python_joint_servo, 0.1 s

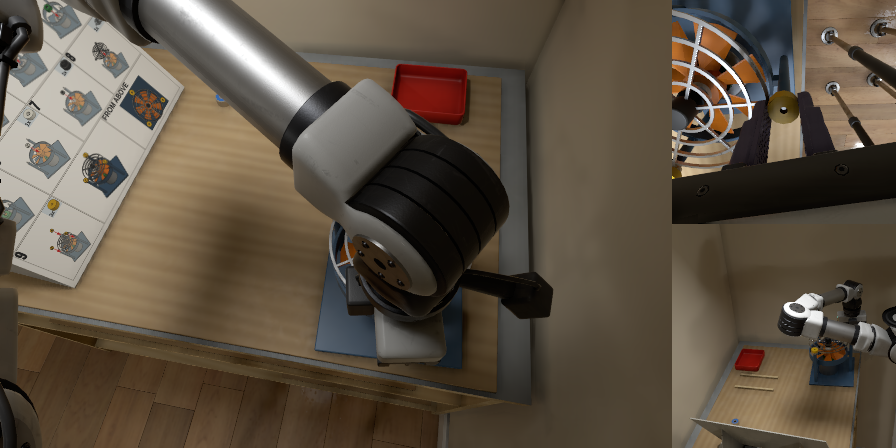R joints -6 108 86 139 75 80 -44, 374 -285 188, 0 0 -100, -100 -4 0, 26. Torso joints 675. Base. Camera 274 -255 605, 44 7 -90, 2 -100 -6
arm.servo_j([-0.111, 1.876, 1.497, 2.418, 1.311, 1.394, -0.763])
arm.gripper.move(0.026)
torso.move(0.675)
base.move(0.000, 0.000, 0.000)

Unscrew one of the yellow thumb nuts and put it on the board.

arm.servo_j([-0.109, 1.892, 1.505, 2.413, 1.304, 1.379, -1.315])
arm.gripper.move(0.000)
